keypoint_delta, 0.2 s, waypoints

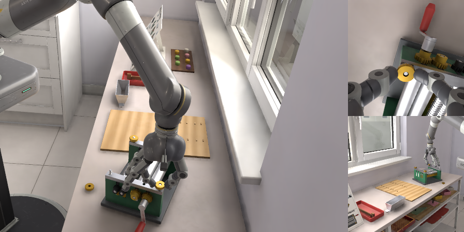R 34 707 743, 0 100 1, -100 0 5, 23, tips 0 -24 176, 30 95 176, 0 22 178, -30 95 176. Base. Camera 858, 6 54 84, 99 -10 0

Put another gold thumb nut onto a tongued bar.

R499500501482500488518500509t500509497i500500500m500486495r500500500
